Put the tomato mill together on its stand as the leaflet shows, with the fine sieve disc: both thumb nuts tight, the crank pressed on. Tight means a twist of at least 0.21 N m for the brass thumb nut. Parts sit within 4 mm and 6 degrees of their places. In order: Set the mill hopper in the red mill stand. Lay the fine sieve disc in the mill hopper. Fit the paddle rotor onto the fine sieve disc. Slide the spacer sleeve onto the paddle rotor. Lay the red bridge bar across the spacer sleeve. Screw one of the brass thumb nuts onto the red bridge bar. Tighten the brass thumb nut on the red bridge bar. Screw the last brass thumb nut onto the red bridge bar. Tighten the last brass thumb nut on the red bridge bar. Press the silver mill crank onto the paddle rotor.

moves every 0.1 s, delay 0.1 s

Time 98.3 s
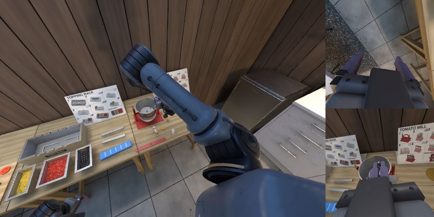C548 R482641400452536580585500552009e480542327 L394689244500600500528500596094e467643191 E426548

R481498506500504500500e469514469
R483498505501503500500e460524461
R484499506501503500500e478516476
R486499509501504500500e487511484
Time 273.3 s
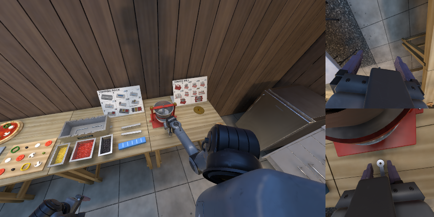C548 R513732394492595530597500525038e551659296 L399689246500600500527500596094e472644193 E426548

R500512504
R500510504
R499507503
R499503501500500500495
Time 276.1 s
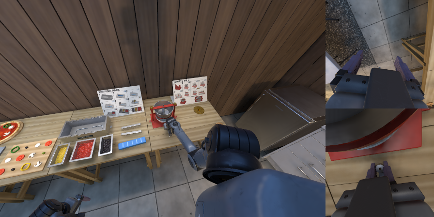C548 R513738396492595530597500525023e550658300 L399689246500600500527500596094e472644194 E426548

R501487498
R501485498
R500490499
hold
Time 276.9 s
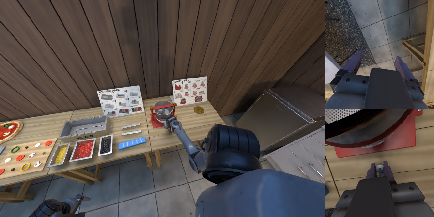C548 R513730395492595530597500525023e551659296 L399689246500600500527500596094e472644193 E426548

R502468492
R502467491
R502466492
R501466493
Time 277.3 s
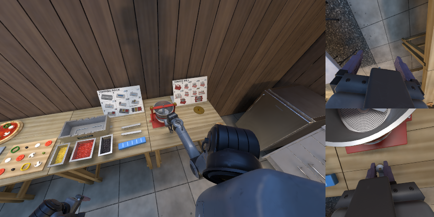C548 R514716392492595530597500525023e551660291 L399689246500600500527500596094e472644194 E426548

R501465495500499500500
R500466497500497500500
R500469499499494500500
R499473501499489500500
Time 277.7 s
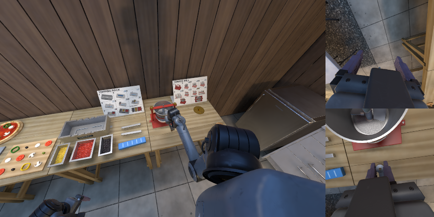C548 R515700389491595530596500528023e548660287 L399689246500600500527500596094e472644194 E426548

R498475502500484500500
R497476503500482500500
R496477504500482500500
R496478507500482500500
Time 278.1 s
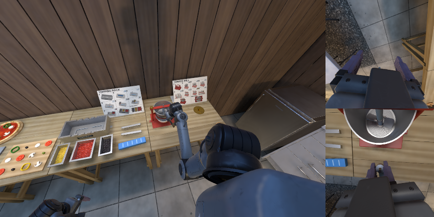C548 R514688390484595527588501548023e533659289 L399689246500600500527500596094e472644193 E426548

R496478510500482499500
R495481513500482499500
R494484516500482500500
R493487517500482500500
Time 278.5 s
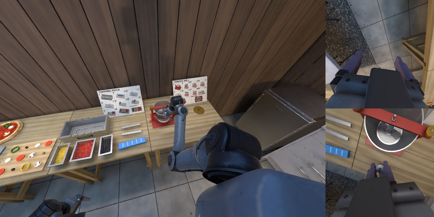C548 R512679394478595522570500571023e520654297 L399689246500600500527500596094e472644193 E426548

R493489519500482500500
R493493521500482500500
R492496522500482500500
R492497521500482499500
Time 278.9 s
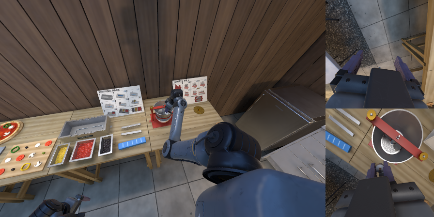C548 R508674403472595514544500590023e514647314 L399689246500600500527500596094e472644193 E426548

R493497521500482500500
R493498521500482500500
R492499521500483500500
R493500521501482500500
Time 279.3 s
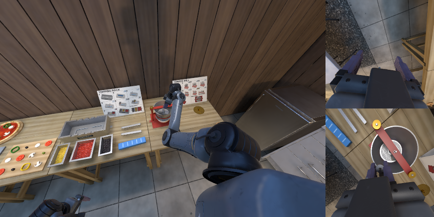C548 R505674412470595506521501598023e515642324 L399689246500600500527500596094e472644193 E426548

R494501522501483500500
R494503521500486500500
R495505519500490500500
R497509515
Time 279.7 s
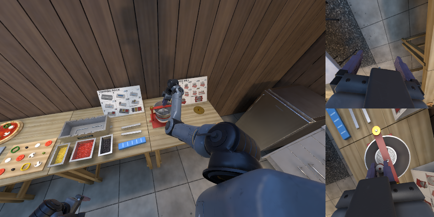C548 R502675421469595498495501600023e519635336 L399689246500600500527500596094e472644193 E426548

R498512511
R499511507
R500508504
R500504502
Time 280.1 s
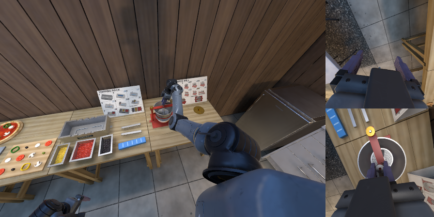C548 R501679426469595497491501600023e524633341 L399689246500600500527500596094e472644193 E426548

hold
R500500500
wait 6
R500502500500499500500
R500504501
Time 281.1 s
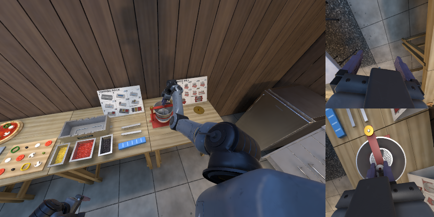C548 R501680427469595497492500600023e525633341 L399689246500600500527500596094e472644193 E426548

R500504501
R500505501
R500505500
R501504500
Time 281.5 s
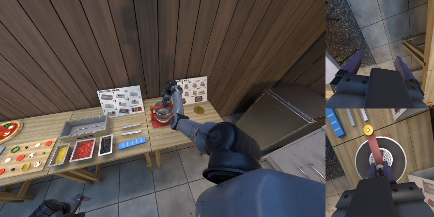C548 R501682427469595497491500600023e526633342 L399689246500600500527500596094e472644193 E426548

R501504500
R500503500
hold
R500500500
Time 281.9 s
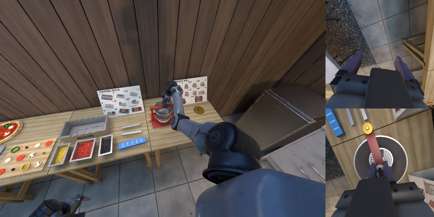C548 R501684427469595497491500600023e526633342 L399689246500600500527500596094e472644194 E426548

hold
hold
R500502500
R500503500
R500503500
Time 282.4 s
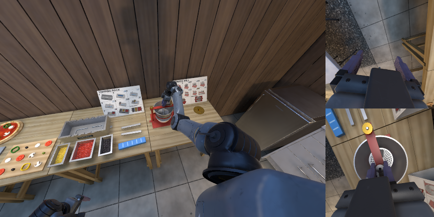C548 R501685427469595497491500600023e526633342 L399689246500600500527500596094e472644194 E426548

R500502500
R500501500
hold
hold
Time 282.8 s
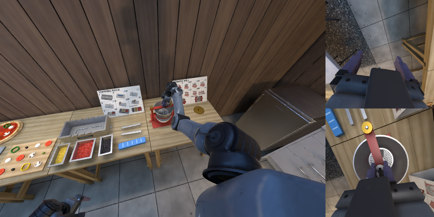C548 R501686427469595497491500600023e527633342 L399689246500600500527500596094e472644194 E426548

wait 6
R500502500
R500503500
R500503500
R500503501
R500503500
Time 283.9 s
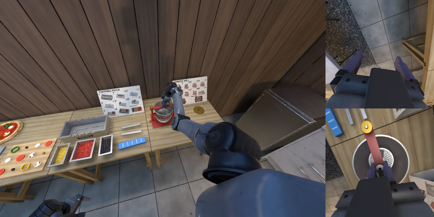C548 R501687427469595497491500600023e527633342 L399689246500600500527500596094e472644194 E426548

hold
R499503500
hold
hold
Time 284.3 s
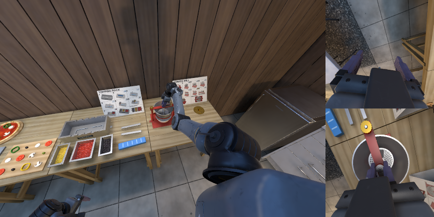C548 R501687427469595496491501600023e528633342 L399689246500600500527500596094e472644193 E426548

hold
hold
R499504499
R499505499
R499506499
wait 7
R499504499
R500503499
R500501499
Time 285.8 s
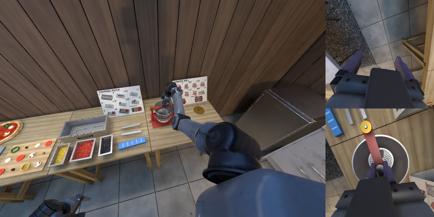C548 R501687427469595496491501600023e527633342 L399689246500600500527500596094e472644193 E426548

R500499499
R500498500
R500497501
R501497501
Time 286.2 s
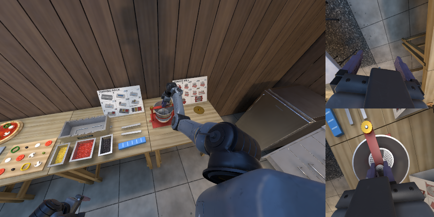C548 R501687427469595497491500600023e527633342 L399689246500600500527500596094e472644194 E426548

hold
hold
R500497501
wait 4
R500499501
R500500500
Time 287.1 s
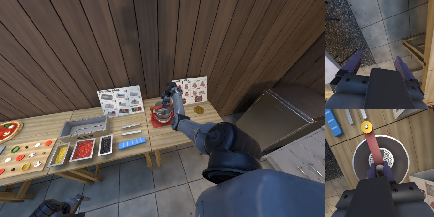C548 R501687427469595497491500600023e527633342 L399689246500600500527500596094e472644194 E426548

R500501500
R500501500500499500500
R500500500500498500500
hold
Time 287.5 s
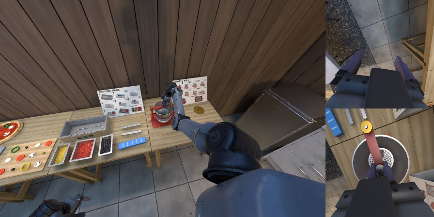C548 R501687427469595497490500599023e527633342 L399689246500600500527500596094e472644194 E426548

hold
hold
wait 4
R500500500500497500500
R500500500500494500500
